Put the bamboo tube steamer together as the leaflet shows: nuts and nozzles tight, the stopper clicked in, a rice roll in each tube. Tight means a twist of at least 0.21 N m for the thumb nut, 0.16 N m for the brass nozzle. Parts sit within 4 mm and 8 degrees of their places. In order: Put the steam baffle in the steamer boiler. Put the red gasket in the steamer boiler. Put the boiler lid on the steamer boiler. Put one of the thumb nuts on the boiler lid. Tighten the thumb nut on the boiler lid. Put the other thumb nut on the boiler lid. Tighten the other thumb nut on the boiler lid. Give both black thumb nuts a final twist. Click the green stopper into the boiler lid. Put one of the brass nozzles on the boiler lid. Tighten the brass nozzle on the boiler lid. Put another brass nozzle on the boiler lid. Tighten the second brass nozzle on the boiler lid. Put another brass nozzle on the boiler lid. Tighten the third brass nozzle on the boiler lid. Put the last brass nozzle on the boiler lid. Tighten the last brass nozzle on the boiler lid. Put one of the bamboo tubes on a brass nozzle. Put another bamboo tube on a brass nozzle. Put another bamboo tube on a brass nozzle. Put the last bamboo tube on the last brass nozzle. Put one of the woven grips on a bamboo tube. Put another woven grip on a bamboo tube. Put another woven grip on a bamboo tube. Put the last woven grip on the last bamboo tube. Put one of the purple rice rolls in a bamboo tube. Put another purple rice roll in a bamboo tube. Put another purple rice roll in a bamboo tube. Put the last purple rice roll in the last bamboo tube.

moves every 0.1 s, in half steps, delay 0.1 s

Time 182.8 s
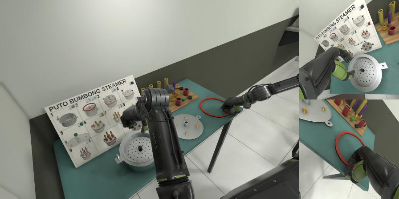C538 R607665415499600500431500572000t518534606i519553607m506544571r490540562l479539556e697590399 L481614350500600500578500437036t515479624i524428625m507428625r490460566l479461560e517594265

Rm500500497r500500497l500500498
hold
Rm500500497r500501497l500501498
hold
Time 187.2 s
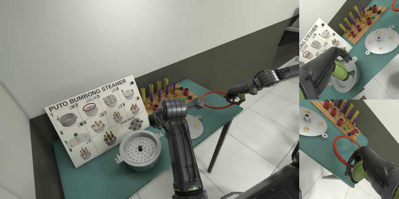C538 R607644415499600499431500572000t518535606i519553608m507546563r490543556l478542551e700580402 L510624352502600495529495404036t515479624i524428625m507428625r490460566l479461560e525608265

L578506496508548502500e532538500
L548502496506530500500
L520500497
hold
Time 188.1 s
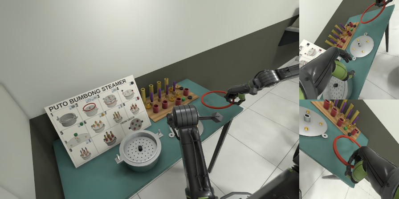C538 R607644415499600499431500572000t518534606i519553608m507546563r490543556l478542551e700579402 L524626352501600500499500400036t515479624i524428625m507428625r490460566l479461560e532616265

R497470482
R495464476
R495460470e490478504
R494456464
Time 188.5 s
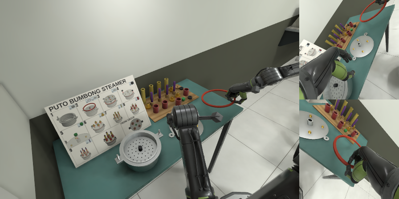C538 R606639411499600500431500572000t518534606i519553608m507546563r490543556l478542551e699577403 L524626352501600500499500400036t515479624i524428625m507428625r490460566l479461560e532616265

R492456460
R492460456
R492464452
R492470448500498500500
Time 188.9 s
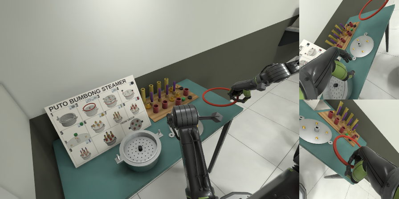C538 R604630403499600500431499572000t518534606i519553608m507546563r490543556l478542551e696573403 L524626352501600500499500400036t515479624i524428625m507428625r490460566l479461560e532616265

R491478444e472488503
R491482442500496500500
R489486442500496500500
R487488443
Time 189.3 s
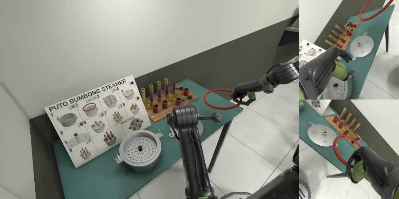C538 R602626391499600500430500571000t518534606i519553608m507546563r490543556l478542551e691571404 L524626352501600500499500400036t515479624i524428625m507428625r490460566l479461560e532616265

R487490443500496500500
R489490444
R489490444500498500500
R489492444500496500500e456496494
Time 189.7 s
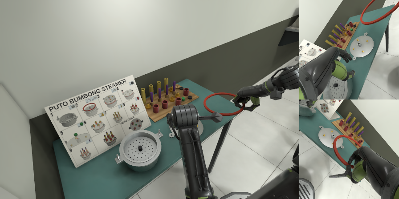C538 R598623379499600500428499569000t518534607i519553608m507546563r490543556l478542551e682571404 L524626352501600500499500400036t515479624i524428625m507428625r490460566l479461560e532616265

R487492443
R487490443500498500500
R487492443500496500500
R487492443
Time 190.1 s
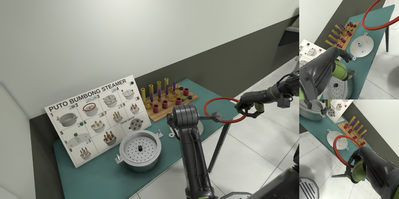C538 R595622367499600500427500568000t518534607i519553608m507546563r490543556l478542551e672571402 L524626352501600500499500400036t515479624i524428625m507428625r490460566l479461560e532616265

R487494447500498502500
R490494452500498502500e455498484
R494494462500498500500
R497494472500498500500
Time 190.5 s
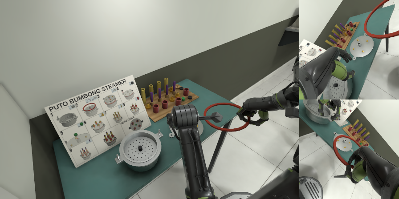C538 R592621356499600500425499566000t518534607i519553608m507546563r490543556l478542551e662572399 L524626352501600500499500400036t515479624i524428625m507428625r490460566l479461560e532616265

R499496486
hold
R502498498
hold
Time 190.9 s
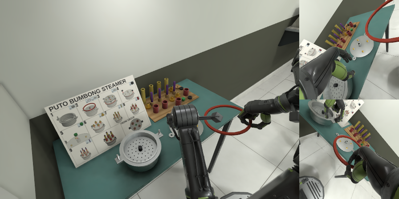C538 R591620353499600500425499566000t518534607i519553608m507546563r490543556l478542551e658572397 L524626352501600500499500400036t515479624i524428625m507428625r490460566l479461560e532616265

hold
hold
Le507516512
Le522538533
Le534550548
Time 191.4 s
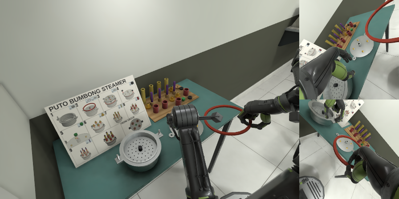C538 R591621352499600500425499566000t518534607i519553608m507546563r490543556l478542551e658572397 L524626352501600500499500400036t515479624i524428625m507428625r490460566l479461560e532617266

Le541548554
Le541544558
Le541538560
Le539532560
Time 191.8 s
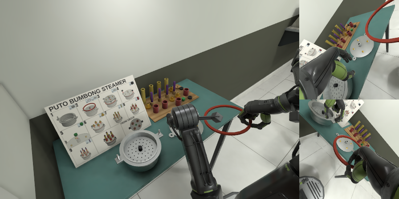C538 R591621353499600500425499566000t518534607i519553608m507546563r490543556l478542551e658572397 L524626352501600500499500400036t515479624i524428625m507428625r490460566l479461560e541628277

Le526518541
hold
hold
hold
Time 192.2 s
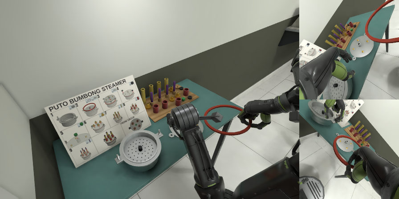C538 R591620353499600500425499566000t518534607i519553608m507546563r490543556l478542551e658572397 L524626352501600500499500400036t515479624i524428625m507428625r490460566l479461560e547632285

B501502502
B506508507
B513516515
B521526524
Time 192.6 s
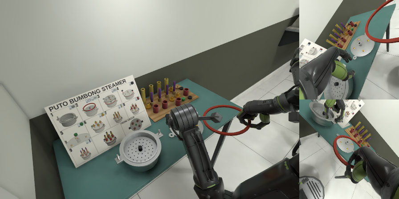C538 R589620352498600500424499565000t518534607i519553608m507546563r490543556l478542551e656572398 L522625351500600500500500400036t515479624i524428625m507428625r490460566l479461560e545632285

B527535531
B532542537
B536547542
B538551546
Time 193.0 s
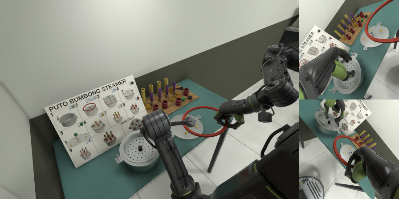C538 R564621353499600499418499557000t518534607i519553608m507546563r490543556l478542551e630572403 L497626345500600500510500401036t515479624i524428625m507428625r490460566l479461560e529632281

B539553548
B539552547
B538550545
L506496500 B535547542
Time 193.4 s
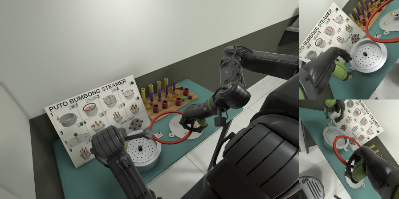C538 R529621348499600499411499545000t518534607i519553608m507546563r490543556l478542551e588572408 L464626331501600500524500403036t515479624i524428625m507428625r490460566l479461560e506632273

B531541537
B526533531
B520525523
B513517515
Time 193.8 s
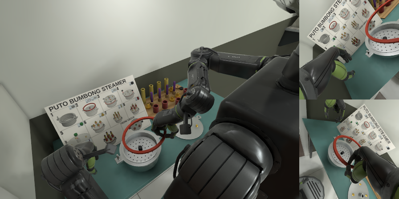C538 R504621342499600499406500535000t518534607i519553608m507546563r490543556l478542551e554572408 L441626318501600500534500406036t515479624i524428625m507428625r490460566l479461560e488632264

hold
hold
hold
hold
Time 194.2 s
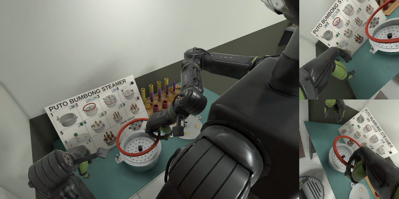C538 R501620341499600499406499534000t518534607i519553608m507546563r490543556l478542551e546572407 L439626316500600500536500407036t515479624i524428625m507428625r490460566l479461560e484632262

hold
hold
hold
hold
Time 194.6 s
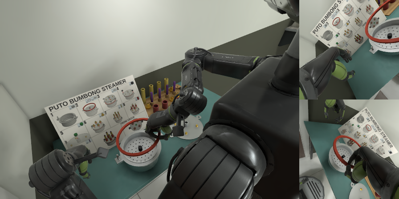C538 R500621341499600499406499534000t518534607i519553608m507546563r490543556l478542551e546572407 L438626316501600500536500407036t515479624i524428625m507428625r490460566l479461560e484632262

hold
hold
R502504502500500502500
R502510502
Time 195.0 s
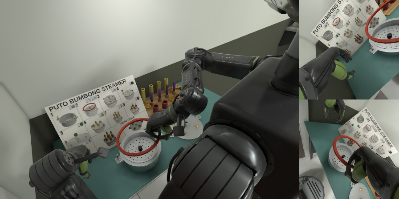C538 R501621341499600499406499534000t518534607i519553608m507546563r490543556l478542551e546572407 L438626316500600500536500407036t515479624i524428625m507428625r490460566l479461560e484632262

R504516504498500504500
R504520506498500506500
R502522508498500508500
R502524510496500508500
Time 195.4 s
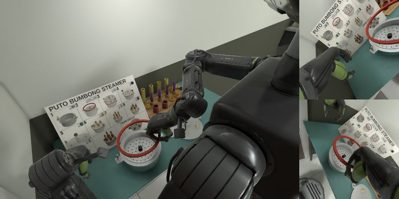C538 R501625342496600498406497534000t518534607i519553608m507546563r490543556l478542551e548574408 L438626316501600500536500407036t515479624i524428625m507428625r490460566l479461560e484632262

R504528508496500508500
R504530506498502508500
R504528504
R504528504500500502500
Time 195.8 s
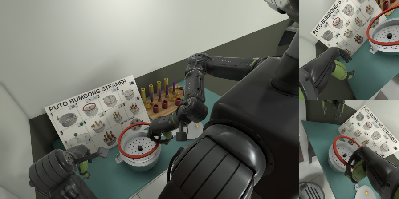C538 R500631343490599496406492534000t518534607i519553608m507546563r490543556l478542551e551579410 L438626316501600500536500407036t515479624i524428625m507428625r490460566l479461560e484632262

R504526502e504510500
R504524500
R502518498
R502514498
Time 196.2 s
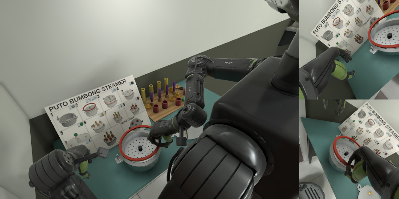C538 R501637344490599496406492534000t518534607i519553608m507546563r490543556l478542551e552582410 L438626316501600500536500407036t515479624i524428625m507428625r490460566l479461560e484632262

hold
R502500500
hold
Rt501505497i502492494
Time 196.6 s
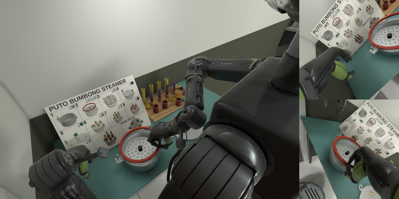C538 R500639343490599496406492534000t518534607i519553608m507546563r490543556l478542551e552584409 L438626316501600500536500407036t515479624i524428625m507428625r490460566l479461560e484632262

hold
R502500500
R500504498
R500506500
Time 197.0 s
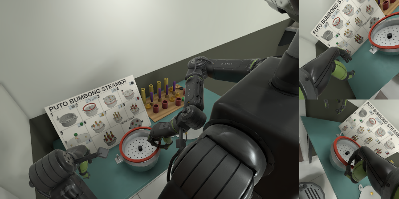C538 R500639343490599496406492534000t518534607i519553608m507546563r490543556l478542551e552584409 L438626316501600500536500407036t515479624i524428625m507428625r490460566l479461560e484632262

R502506502
R502506502
R502506500
R504506500
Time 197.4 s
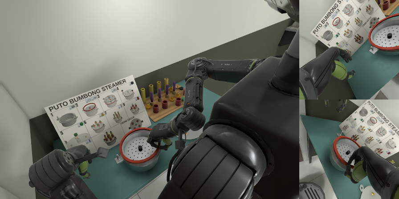C538 R500641344490599496406492534000t518534607i519553608m507546563r490543556l478542551e553585409 L438626316501600500536500407036t515479624i524428625m507428625r490460566l479461560e484632262

R504506498
R504506498
R506506498
R506506500
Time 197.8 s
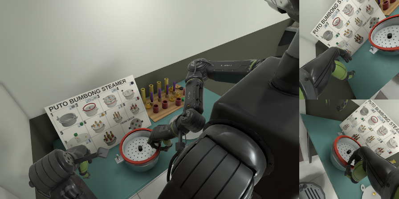C538 R500642343490599496406492534000t518534607i519553607m507546563r490543556l478542551e553586409 L438626316501600500536500407036t515479624i524428625m507428625r490460566l479461560e484632262

R506506500
R504506500
R504506500
R504506500
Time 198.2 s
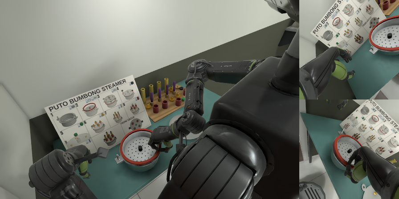C538 R501644343490599497406492534000t518534607i519552607m507546563r490543556l478542551e553587409 L438626316501600500536500407036t515479624i524428625m507428625r490460566l479461560e484632262

R504506500
hold
R502500500
R502498500
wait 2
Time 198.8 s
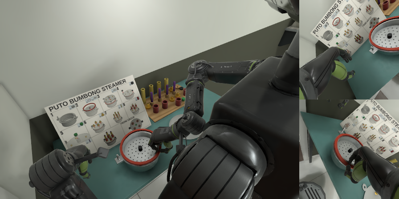C538 R501645343490599496406492534000t518534607i519552607m507546563r490543556l478542551e553588409 L438626316501600500536500407036t515479624i524428625m507428625r490460566l479461560e484632262

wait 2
Rt500506497i501493496
hold
R500498500
hold
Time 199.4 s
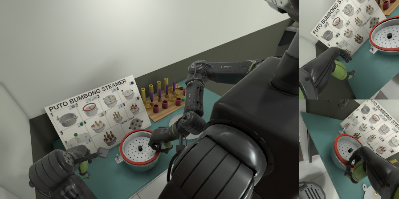C538 R501645343490599496406492534000t518534607i519552607m507546563r490543556l478542551e553588409 L438626316501600500536500407036t515479624i524428625m507428625r490460566l479461560e484632262

R500498500
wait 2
R502498498
hold
R502498500
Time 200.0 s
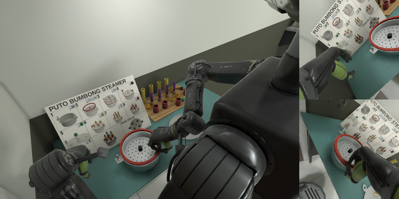C538 R500645343490599496406492534000t518534607i519552607m507546563r490543556l478542551e553588408 L438626316501600500536500407036t515479624i524428625m507428625r490460566l479461560e484632262

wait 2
Rt500503498i501496498
Rt501500500i500499500
Rt500498500i500502500
Rt500495500i499505500
Rt499490500i498513500m500500502r500499502l500499501
Rt499494500m500498507r500497503l501497503
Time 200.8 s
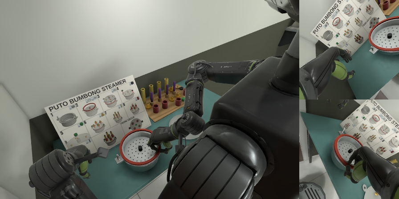C538 R500645343490599496406492534003t518532607i519554607m507546563r490543556l478542551e553588408 L438626316501600500536500407036t515479624i524428625m507428625r490460566l479461560e484632262

Rt499499500m500498507r500498506l500499504
Rm500499508r500499504l501499503
Rm500500505r500500503l501500506
Rm500500504r500500502
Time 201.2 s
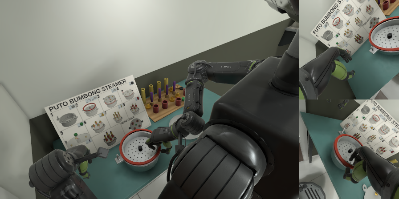C538 R500645343490599496406492534012t517527607i517566608m507543570r490540561l478540554e553588408 L438626316501600500536500407036t515479624i524428625m507428625r490460566l479461560e484632262

Rr500500502
Rr500500502
Rr500500502
R502496500r500500502
R502490498
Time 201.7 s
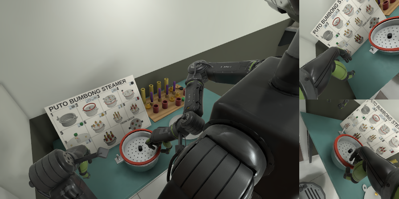C538 R500645343490599496406492534012t517528607i517566608m507543574r490540565l479540559e553588408 L438626316501600500536500407036t515479624i524428625m507428625r490460566l479461560e484632262

R502484498t500499500i500501500r500500501
R504478500
R506472502t500498500i500502500
R504468506500498498500
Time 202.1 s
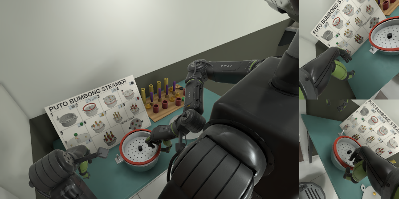C538 R500642343490599496406492534013t517527607i517567608m507543574r490540566l479540559e553587409 L438626316501600500536500407036t515479624i524428625m507428625r490460566l479461560e484632262

R507462512500494496500t499495500i499505500
R511450520502490494500e511454524
R515446521504488492500t499493501i499506500
R515450521504486492500t500496500
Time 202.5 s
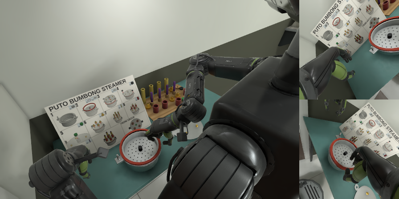C538 R502633346494600497404495529020t517523607i517572608m507543574r490540566l479540559e554581412 L438626316501600500536500407036t515479624i524428625m507428625r490460566l479461560e484632262

R513458517502488492500t499496500i499504500
R511466516502492494500
R506478510502496496500
Ri500501500
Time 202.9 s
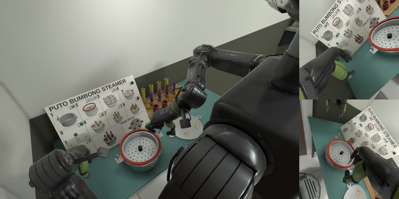C538 R504625350499600498402499522027t516518607i516576608m507543574r490540566l479540559e558572416 L438626316501600500536500407036t515479624i524428625m507428625r490460566l479461560e484632262

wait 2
Rt501499500
hold
Rt501498503i500503505m499500504
Rt501491512i501512514m499502521
Rt501481516i503522516m498522542
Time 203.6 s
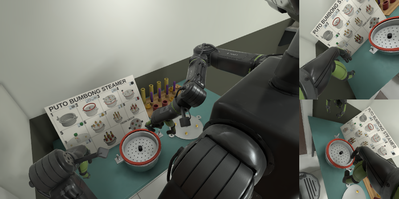C538 R504624350500600499402500522029t516517608i516578609m506543575r490540566l479540559e558571416 L438626316501600500536500407036t515479624i524428625m507428625r490460566l479461560e484632262

Rt498475512i505523510m500555545
Rt499481505i505512504m501554529
Rt499489500i505503501m502541509
Rt499496499i503502499m501518499
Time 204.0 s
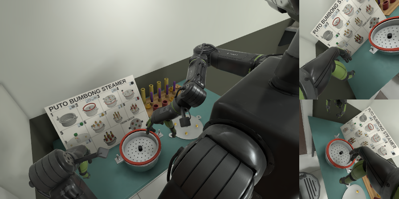C538 R504624350500600499402500522089t516492624i520604625m505588626r490540566l479540559e558571416 L438626316501600500536500407036t515479624i524428625m507428625r490460566l479461560e484632262

Ri502503499m500508499
hold
hold
hold
hold
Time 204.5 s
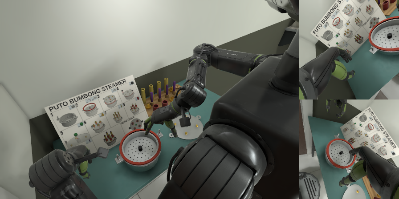C538 R504624350500600499402500522096t515488623i524606624m506606625r490540566l479540559e558571416 L438626316501600500536500407036t515479624i524428625m507428625r490460566l479461560e484632262

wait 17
R504498502t500502501i500497501m500497500
R513498513500496500500i500498501m500498500
R523500529500492500500t500505501i500495501m500495500
R536500544500488500500t500508502i500497501m500499501e566486541
R545498556500484502500t500506500i500497500m500495500
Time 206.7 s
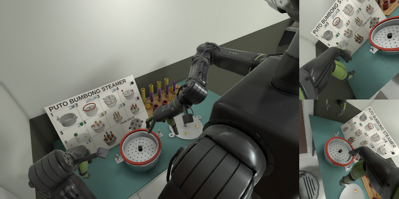C538 R507625354500600499402500518095t515492624i524601626m506603625r490540566l479540559e562571419 L438626316501600500536500407036t515479624i524428625m507428625r490460566l479461560e484632262

R551498564500480502500t500505500i500500499m500495500
R555500567500480500500t500503500i500494499m500490500
R557506571500480500500t500505500i500495499m500495500
R557514571500480500500t500505500m500490500e633484518
